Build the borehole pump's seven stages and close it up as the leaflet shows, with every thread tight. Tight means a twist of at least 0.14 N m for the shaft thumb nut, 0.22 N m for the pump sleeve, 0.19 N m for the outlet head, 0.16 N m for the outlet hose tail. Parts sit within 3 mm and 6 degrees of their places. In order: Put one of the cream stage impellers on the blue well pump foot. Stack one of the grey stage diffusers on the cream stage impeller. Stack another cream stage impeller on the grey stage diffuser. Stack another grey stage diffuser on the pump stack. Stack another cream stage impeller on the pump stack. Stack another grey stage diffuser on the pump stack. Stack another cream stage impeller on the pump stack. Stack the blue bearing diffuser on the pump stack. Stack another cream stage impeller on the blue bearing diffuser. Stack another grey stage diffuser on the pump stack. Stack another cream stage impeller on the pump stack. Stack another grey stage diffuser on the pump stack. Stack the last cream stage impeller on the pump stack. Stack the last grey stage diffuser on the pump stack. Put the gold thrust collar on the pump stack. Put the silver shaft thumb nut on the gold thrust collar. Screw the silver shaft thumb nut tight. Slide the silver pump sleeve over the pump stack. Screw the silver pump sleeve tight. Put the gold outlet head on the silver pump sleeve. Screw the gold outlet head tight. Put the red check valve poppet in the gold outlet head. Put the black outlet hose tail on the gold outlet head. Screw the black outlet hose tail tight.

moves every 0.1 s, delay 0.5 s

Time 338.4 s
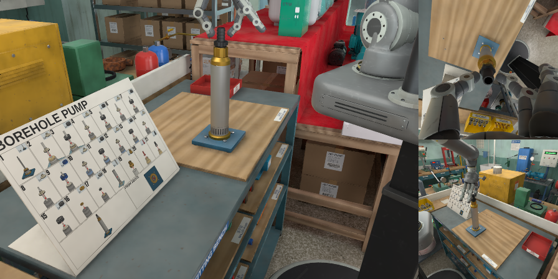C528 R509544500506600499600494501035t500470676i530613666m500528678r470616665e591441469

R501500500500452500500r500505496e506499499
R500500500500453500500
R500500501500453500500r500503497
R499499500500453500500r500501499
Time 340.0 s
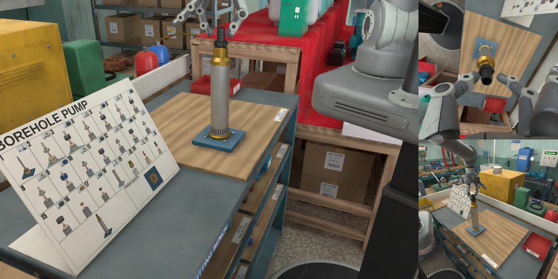C528 R508544502493600501401493513037t500469676i530625657m500529678r470625657e600441473

R500500500500457499500t500511500m500489500
R500501500501468499500t500511500m500489500
R500500499501483500500t500501500m500498500
R500500498500495500500t500503499i500498501m500495498r500497503
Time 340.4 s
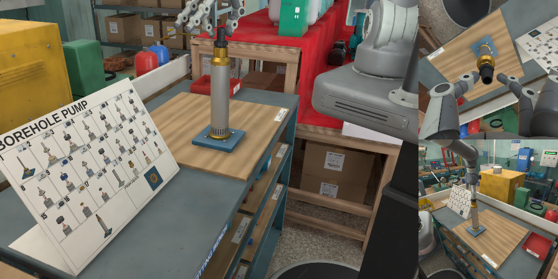C528 R507544501494600496423493437037t500469676i530625657m500529678r470625657e604445488

R500500499t500507497i500494505m500489495r500493506
Rt500510496i500491507m500486494r500493506
R500500500500503500500t500511496i500493506m500486495r500492506
R500499500500514500500t500512496i500495503m500485494r500492506
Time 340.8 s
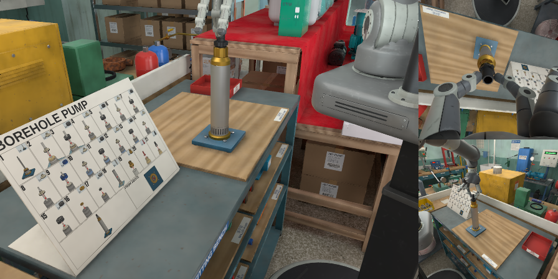C528 R507544501498600494478494403022t500476676i530625657m500521678r470625657e604451499

R500499500500528500500t500513496i500497502m500483494r500492506
R500500499500542500500i500496502r500492505e500489480
R500500499500550500500i500494504r500492505
R500500499500553500500i500494503r500492505
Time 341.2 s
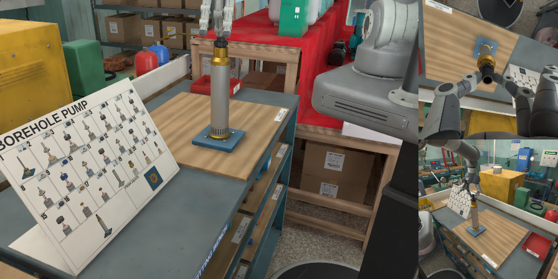C528 R507544501498600494483494402020t500476676i530615665m500519677r470619662e604451499

R500500499500554500500i500495503r500492504
R499500499500554501500
R499500499500554501500i500496502r500496502
R499500499500552500500r500495502
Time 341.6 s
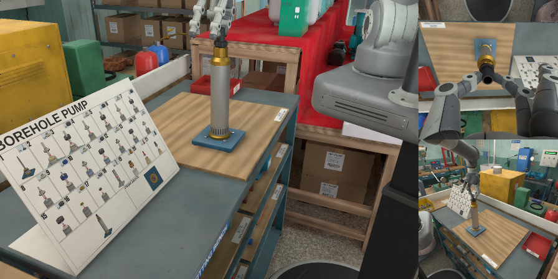C528 R507544501496600495445494416019t500476675i530609669m500518677r470610669e604448493

R499500499500549500500e494497483
R499500500500548501500i500497501
R499499500500548501500
R498500499500547500500i500497501
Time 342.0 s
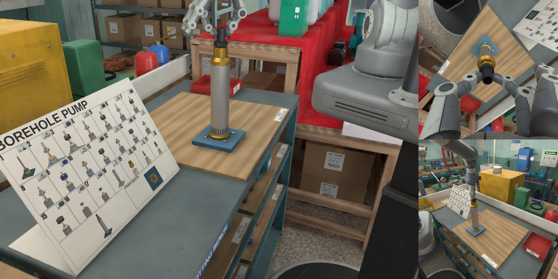C528 R508544502494600500401494484019t500476676i530603673m500518677r470600674e601442478

R498500499500546500500
R499500500500546500500
R499500499500547500500
R498500500500547500500
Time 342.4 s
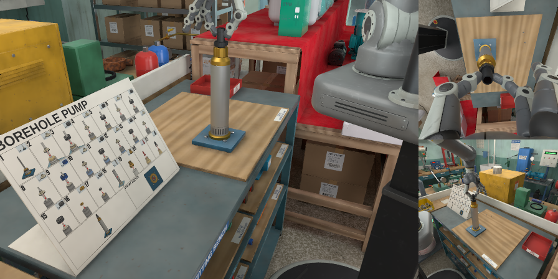C528 R509544502495600504419494558019t500476676i530598675m500518677r470595676e598440469

R498500500500547500500e496501506
R499500500500547500500
R499500500500547500500
R499500500501548500500
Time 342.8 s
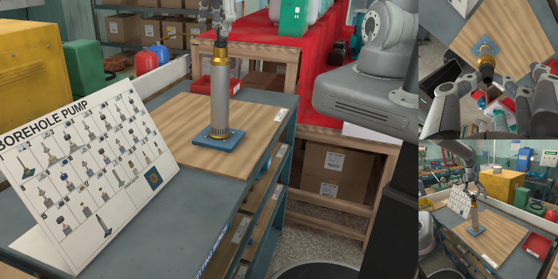C528 R509544502500600506479494597019t500476676i530596676m500518677r470595676e595440467

R499500500500549500500
R499500501500549500500
R499500501500549500500e498501505
R499500500500550500500
